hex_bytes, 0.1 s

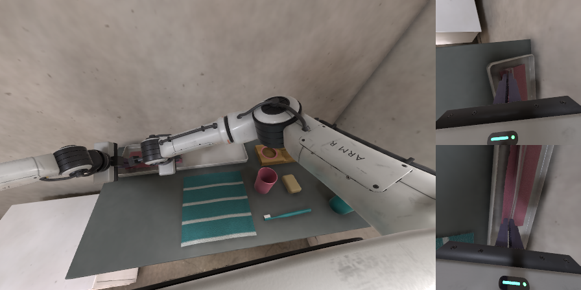R -183 512 374, -7 84 53, -12 -54 84, 4. L -375 513 345, -7 84 53, -12 -54 83, 4. Base. Head -11 49. Camera 546, 0 75 66, 100 0 0

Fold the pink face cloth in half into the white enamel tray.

8077BE7F582880C806F3E8017BD7F98157F87F9FD1800800800800800
